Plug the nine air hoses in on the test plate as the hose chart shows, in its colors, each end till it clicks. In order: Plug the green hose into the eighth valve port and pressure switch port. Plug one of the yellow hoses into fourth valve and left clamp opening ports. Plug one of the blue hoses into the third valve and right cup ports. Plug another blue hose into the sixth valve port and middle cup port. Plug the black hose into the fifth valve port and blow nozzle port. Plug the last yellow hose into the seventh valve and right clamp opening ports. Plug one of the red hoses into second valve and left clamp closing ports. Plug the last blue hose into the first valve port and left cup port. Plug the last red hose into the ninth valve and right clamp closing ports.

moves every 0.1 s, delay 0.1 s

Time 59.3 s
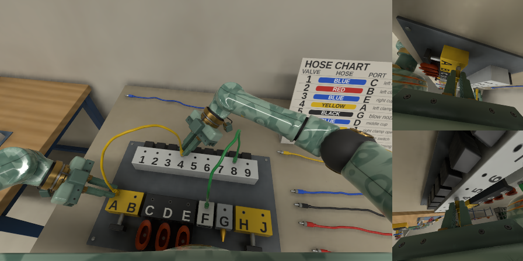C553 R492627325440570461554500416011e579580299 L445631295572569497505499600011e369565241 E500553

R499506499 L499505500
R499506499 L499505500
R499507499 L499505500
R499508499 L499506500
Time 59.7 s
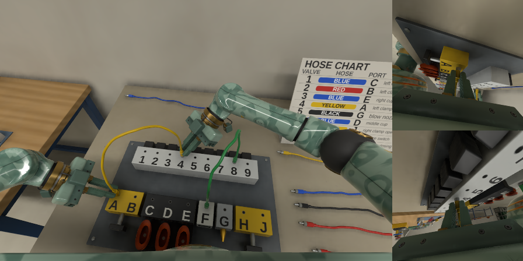C553 R492627325439569461554500416011e579580299 L445631295572569497505499600011e369565241 E500553

hold
L499507500
R499509500
hold
hold
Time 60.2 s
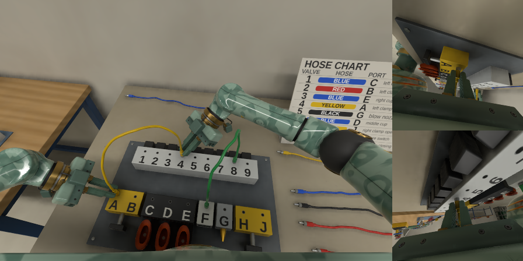C553 R492627325439569461554500416011e578580299 L445631295572569497505499600011e369566241 E500553

R500505499 L499504500
R500502499 L499501500
R500500499501500498500 L499499500
R500498499 L499498500
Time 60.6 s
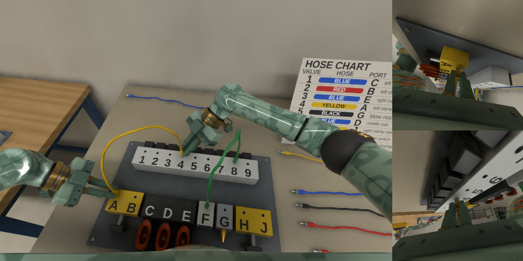C553 R492627325440570462554500416011e579580298 L445631295572570497505500600011e369565240 E500553

hold
hold
R500499499 L500499499500500500500
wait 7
R500499499500500500514 L500499499500500500514
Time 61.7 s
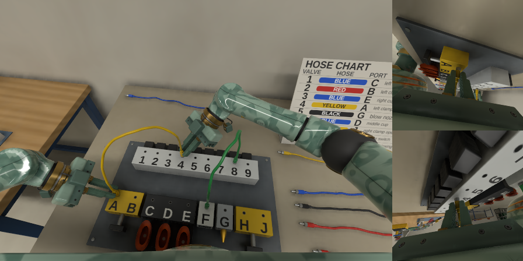C553 R492627324440571462554500416011e580580298 L445631295571570497505500600011e369565240 E500553

hold
hold
hold
R503499501 L498498501
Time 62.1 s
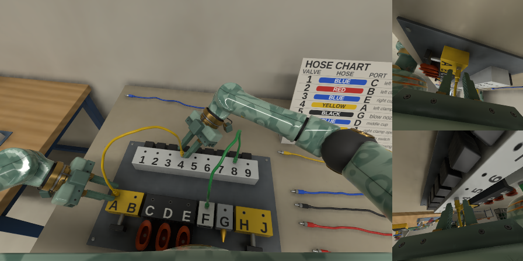C553 R492627324440571462554500416025e580580299 L445631295571570497505500600025e369565240 E500553

R510490506 L490490504500501501500
R519481511501500499500 L481481509501501502500
R527477516502501497500 L476475516501502503500
R534477519503501494500 L474473523501503505500
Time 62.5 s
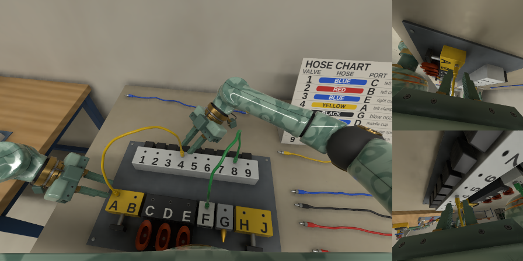C553 R498621328441572463554501416025e585575300 L439625297570572497506499600025e367558242 E500553

R538479521505501492500 L475473531501504508500
R541481521506501491505 L478475535501506510505
R545486521507502490500 L482478537502507512500
R547490520508502488500 L486481537503506513500
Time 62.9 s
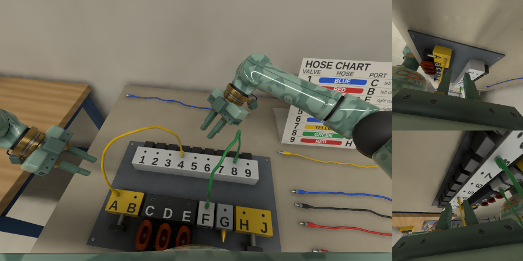C553 R515613337449581471552501414030e594566301 L429614311560580493514498599030e370561250 E500553

R550494518509503487500 L490484536504506514500
R551497517510503487500 L494487532504507515500
R551501516511503486500 L498490528504507515500
R551505515511503486504 L501493525505506515504
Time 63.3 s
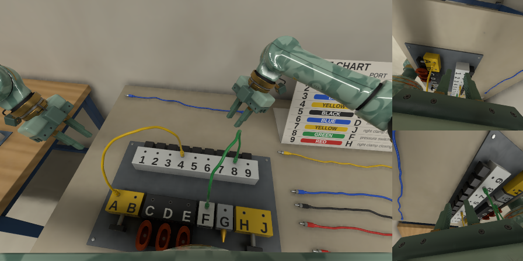C553 R540611346468594488548505412030e604559298 L424607328539592493525497597030e376564265 E500553

R549507513510503487500 L503496519505506515500
R547508511510503488500 L506498514505506514500
R541509508510503489500 L507500509505505512500
R533508505508502491500 L507500505505504510500
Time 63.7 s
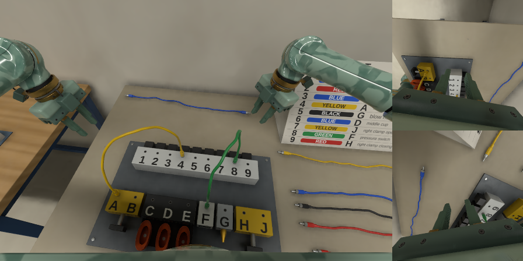C553 R558614351483599502545509411034e612558292 L426605334521598496533496594034e381564274 E500553

R518505502504501495500 L504500502503502506500
hold
hold
hold
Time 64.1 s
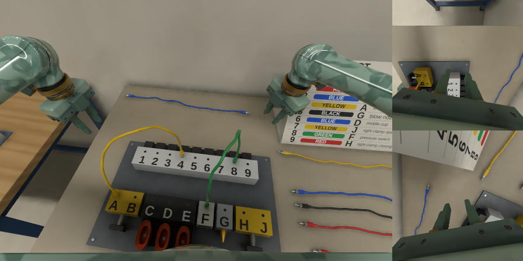C553 R565616352489599507544511411034e614558290 L427606335514599499536496593034e382564276 E500553

hold
hold
L500500499
L500500498
hold
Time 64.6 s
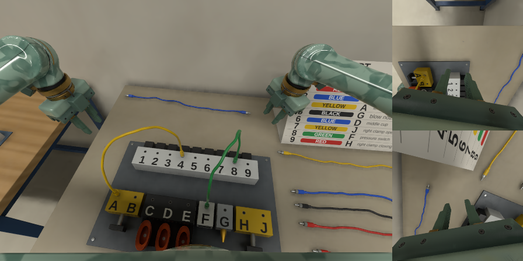C553 R564616352489599507545511411034e614558290 L427606335514599499536496593034e381564275 E500553

hold
hold
B501502506
B502507520
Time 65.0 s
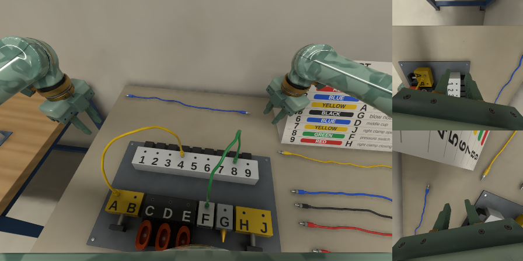C553 R564616352489599507544512411034e614558291 L427606335514599499536496593034e381564275 E500553

L498500500 B503514537
B504520551
B505522559
B505522560
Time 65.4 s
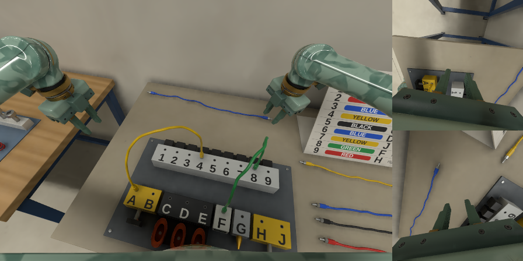C553 R565616352489599507545511411034e615558290 L427606335514599499536496593034e382564275 E500553

B504520553
B503515541
B502509524
hold
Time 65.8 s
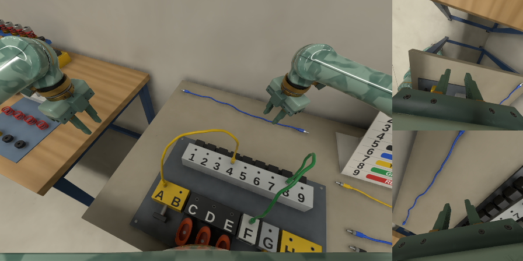C553 R565616352490599507545511411034e615558291 L428606335514599499536496593034e382564275 E500553

hold
hold
hold
hold
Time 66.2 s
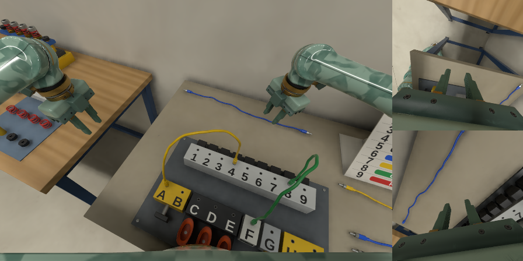C553 R564616352489599507545511411034e614558291 L427606335514599499536496593034e381564275 E500553

R515509503502503495500 L501502495502501504500
R531520506505506491500 L503505491505503509500
R540525507506507488500 L504507488507504512500
R543526508506508486500 L503508488507504513500
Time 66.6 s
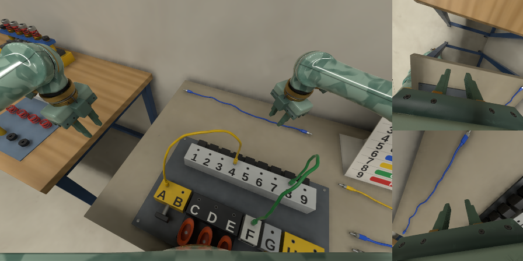C553 R575623354502599513540511409034e616560288 L428608331503600505540494591034e381565274 E500553

R543524508506509485500 L502508489507504513500
R542521508505510484500 L501508489507505513500
R539516508504511484500 L500506490507506514500
R535512508503511484500 L499505492507506514500
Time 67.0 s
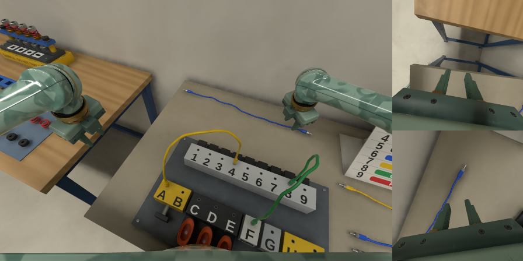C553 R595633359529594517526509404034e615563288 L429611327481596518549493587034e381566274 E500553

R531506507502511484500 L498505494507507514500
R526500506501511485500 L497505495507507514500
R521492504500512486500 L496504496507507514500
R517487502498512486500 L494504496508507514500
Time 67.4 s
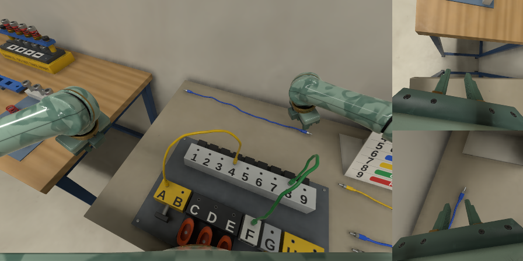C553 R605633361549587512513506401034e609564292 L427613325466589530558495581034e383569274 E500553

R512483500497513486500 L493505495508506514500
R508483497497513486500 L493505494508505514500
R506492495497512487500 L493505494508505513500
R503504495498511489500 L494505494507505511500
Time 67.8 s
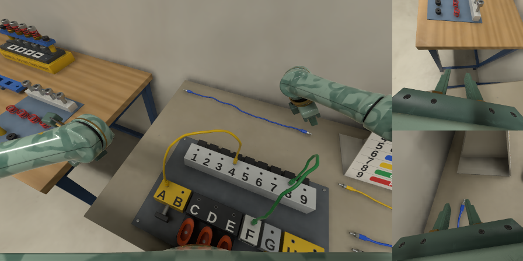C553 R610628360566575497495501400034e601564298 L425615323452576543566498575034e384572273 E500553

R501514496499507493500 L496504495504503507500
R500519498499503496500 L498502498502501503500
R500513499
hold
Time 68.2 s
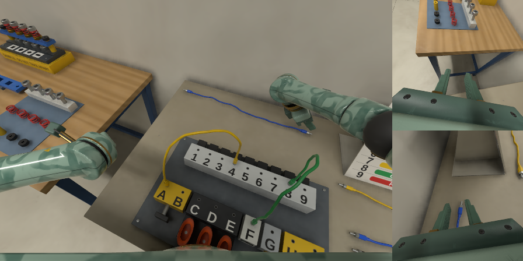C553 R610634359571570491488500401034e593568300 L424616322448571548568499574034e384574272 E500553

hold
hold
hold
R502514500500500501500
R503526500
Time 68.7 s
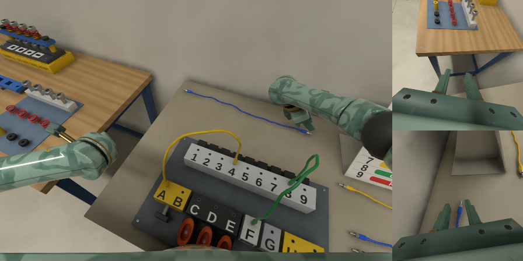C553 R610635359570570492488500401034e592569300 L424616322448571548568499574034e384574272 E500553

R502523501
R500515501
R500509500
R499505500
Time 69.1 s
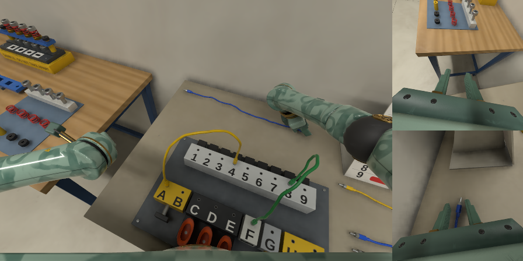C553 R611644359570571491488500401034e586573301 L424616322448571548568499574034e384574272 E500553

hold
hold
R500500499500500500466
hold
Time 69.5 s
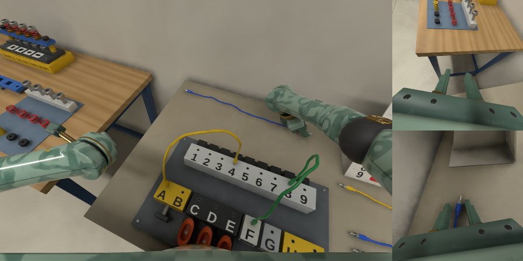C553 R611645359570571492488500401031e586573301 L424616322448571548568499574034e384574272 E500553

hold
hold
hold
hold
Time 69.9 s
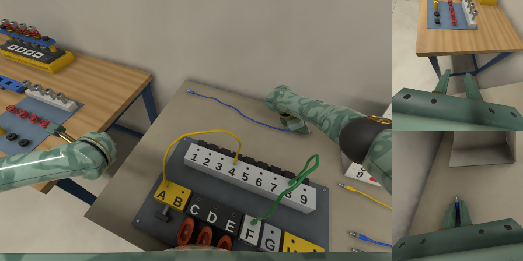C553 R611645359570571492488500401011e586573301 L424616322448571548568499574034e384574272 E500553

R500487497501500501500 L499498502
R499474494503500501500e534485494 L497497505500499499500
R500464489505500501500 L495495511500499497500
R499461482507501502500 L493492518500499496500
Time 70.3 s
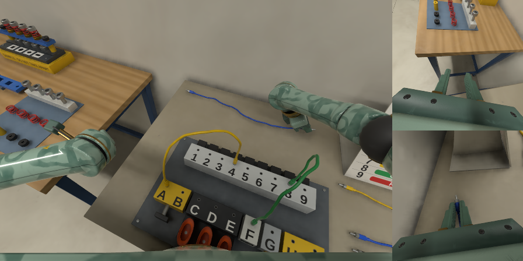C553 R610636357569572495489504401011e598568298 L422615324449572547567498574034e383572272 E500553

R499459475509501503500 L492490524500498495500
R500461470511500502500 L492488529500497494504
R501466467511500502500 L496487530499497495500
R502470467511500502500 L500487531499497497504
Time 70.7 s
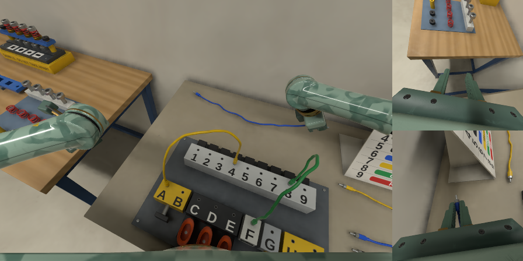C553 R610618343566574510490522403011e618559286 L419610338453577544563494577041e383568275 E500553

R503475470510500502500 L505489529499497499500
R504481474508500501500 L508491524498497500500
R503489484 L506494513
R502496494501501500500
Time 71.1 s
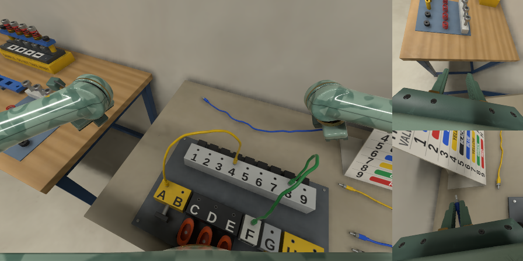C553 R611612334565574517490531406011e627555276 L421607346452578541560496580041e389568283 E500553

hold
R500499500
hold
hold
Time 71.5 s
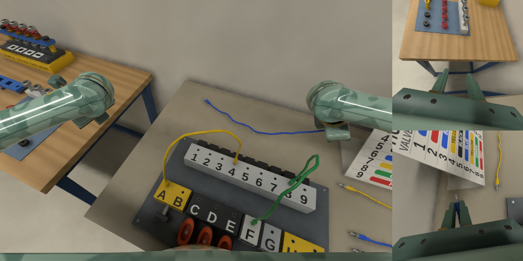C553 R611612334565574517489531406011e627554276 L421607347452578541560495579041e389568283 E500553

L500500500
R499499500 L500500500
R499499501500499500500 B500500499
R498500502 B500500498
R497500503 B500500496
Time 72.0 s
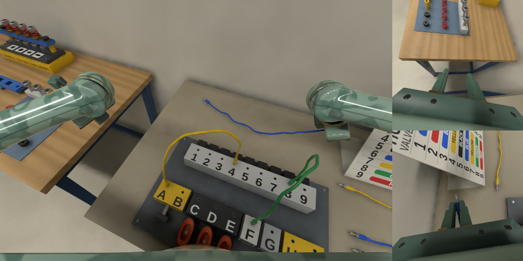C553 R611611335565574517490531406011e627555277 L422607347452578541560495580041e389568283 E500553

R496499504500499500500 B500500495
R494499505 B500500494
R493500505501498500500 B500500492
R493500506501498500500 B500500491
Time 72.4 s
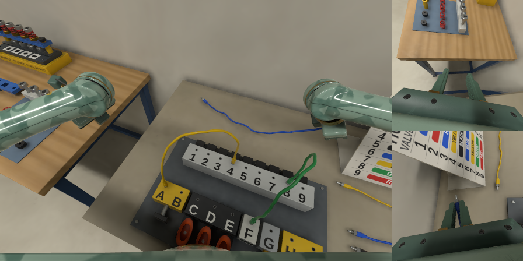C553 R609611337565574518491531405011e626555278 L422607347452578541560495579041e389568283 E500553

R492499507500498501500 B500500490
R490499508500497501500 B500500488
R489500509500497500500 B500500487
R488500510500497500500 B500499486
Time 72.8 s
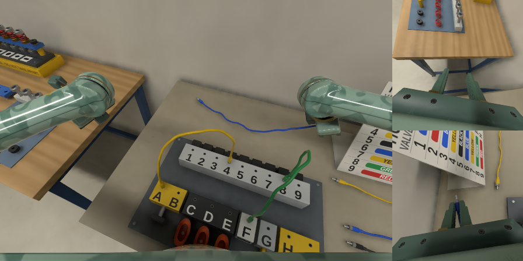C553 R604612340563574521495531405011e623556282 L422607347452578541560495579041e389568283 E500553

R487499510500497500500 B500499485
R487499510500497500500 B500500484
R485499511500496500500 B500500483
R483499512501496500500 B500500482
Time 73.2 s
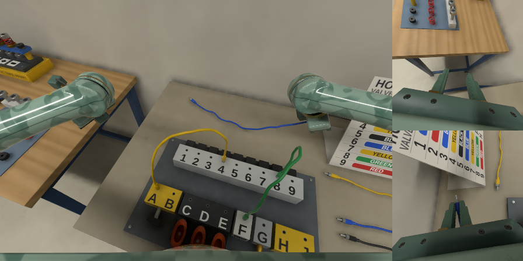C553 R599611345563574523499531405011e619557285 L422607347452578541560495580041e389568283 E500553

R484500512501496500500 B500500481
R483500512500496500500 B500500480
R482500512500496500500 B500499480
R481499512500496500500 B500499479
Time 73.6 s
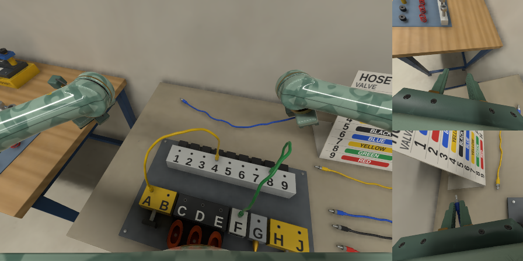C553 R592612350561574527504531405011e614559290 L422607347452578541560495580041e389568284 E500553

R480499513500495500500 B500500478
R479499513500495500500 B499500477
R478499513501495500500 B499500477
R478499512501495501500 B500500477
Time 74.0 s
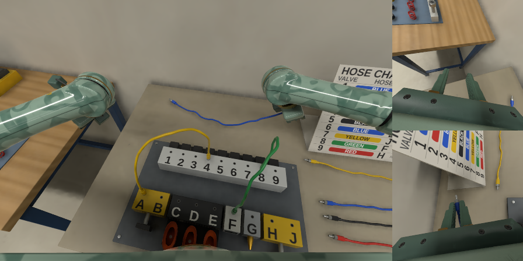C553 R582611357559574532512531406011e607560296 L422607347452578541560495580041e389568283 E500553

R477500512500495501500 B500499476
R477500512500495500500 B500499476
R477499512500495500500 B500500476
R476499511500495500500 B500500476
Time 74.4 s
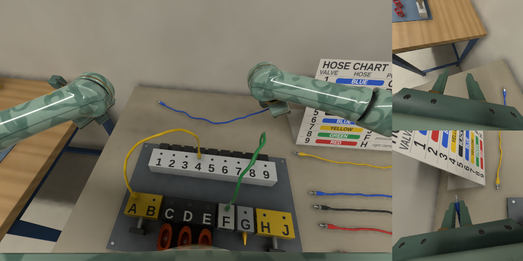C553 R573612361557574535518531407011e600561299 L422607347452578541560495580041e389568284 E500553

R475499511501495500500 B500500475
R476500510501495500500 B500500475
R476500509500495500500 B500499475
R475499509500495501500 B500499476
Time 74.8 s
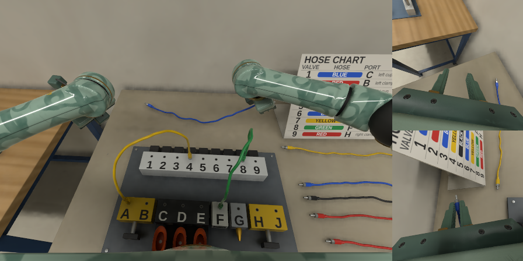C553 R561612367554574540525531408011e591562304 L422607347452578541560495580041e389568283 E500553

R475499509500494501500 B500500476
R475499508500494500500 B500500476
R475500507501495500500 B500500476
R476500507501496500500 B500500476
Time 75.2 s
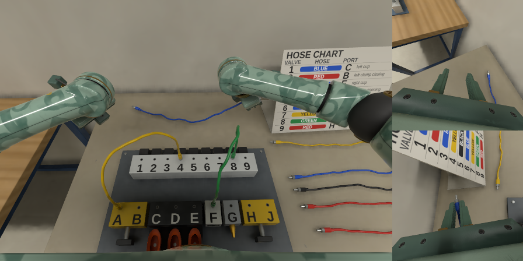C553 R550612371550574544532531411011e583562306 L422607347452578541560495580041e389568283 E500553

R476499507500495500500 B500499477
R476499506500495500500 B500499478
R478499505500496501500 B500500479
R478499505500496500500e484496503 B500500479
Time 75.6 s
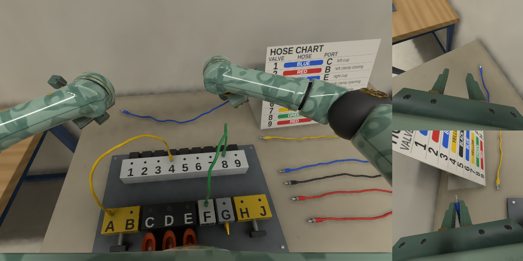C553 R540612374547574547538531413011e574562308 L422607347452578541560495580041e389568283 E500553

R478499504501496500500 B500500480
R479499504501496500500 B500500480
R481500503500496501500 B500499481
R481499503500496500500 B499499482
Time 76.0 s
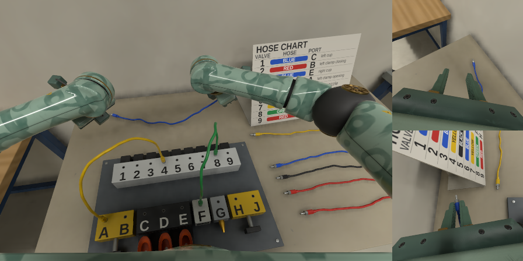C553 R532612375545574550542532415011e568561309 L422607347452578541560495580041e390568283 E500553

R482499503500496500500 B499500483
R483499502500496500500 B500500484
R484500501500497500500 B500500486
R486500501500498500500 B500500487
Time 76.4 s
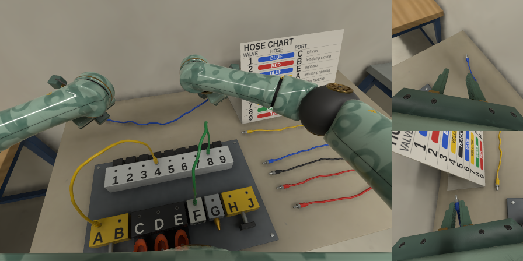C553 R523612377542574552547531418011e561561309 L422607347452578541560495580041e389568283 E500553

R487499501500498500500 B500500488
R488499501500497501500 B500500489
R489499500 B500500490
R492499500501498500500 B500500491
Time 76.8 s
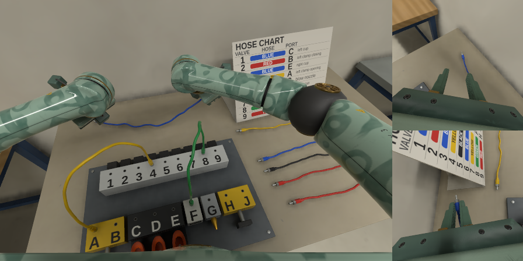C553 R518612377540575553550531419011e557561309 L422607347452578541560495580041e389568283 E500553

R492500501 B500499492
R493500500500499500500 B500499494
R495499500 B500500495
R497499500500499500500 B500500496
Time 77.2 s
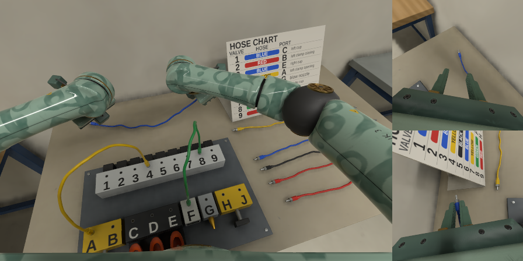C553 R515612378539574554551532420011e554561309 L422607347452578541560495580041e389568283 E500553

R498499500
R499499499
hold
hold
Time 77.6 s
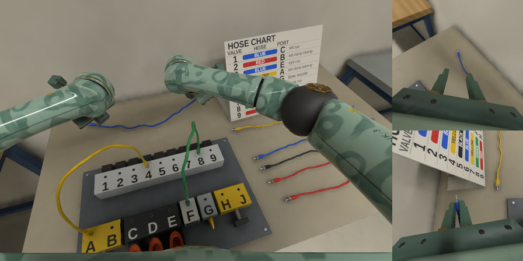C553 R514611378539574555552532421011e553561309 L422607347452578541560495579041e389568283 E500553

hold
hold
R508495489503503502500 L500489512501496500500
R514491480506507503500 L498482524501493501500
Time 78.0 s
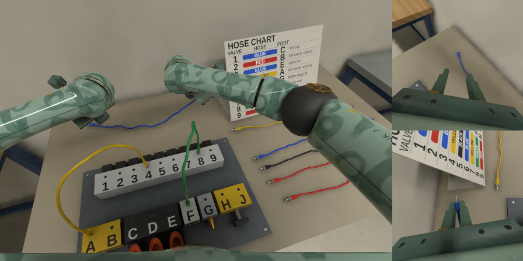C553 R516610375539573556549535420011e557561309 L421604350450577540557495582041e391567284 E500553

R515490479501509501500 L492491531501491502500
R511491481493510498500 L484506532501491503500
R506495489489510494500 L480515528501493504500
R504501497488510490500 L481519523501496504503
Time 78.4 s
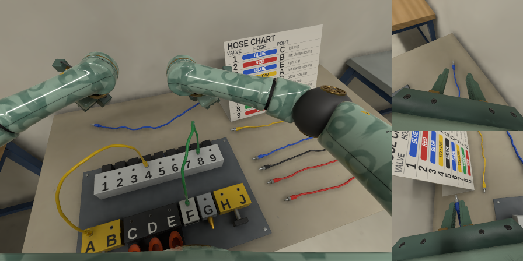C553 R520607369548575545540528412011e557561309 L415606362443575534548497588041e397567291 E500553

R506505502488509489500 L484523520500497504500
R509506504488508489500 L486526519500498504500
R512506505490506491500 L489529516500499503500
R514504505493505493500 L491531513501499502505
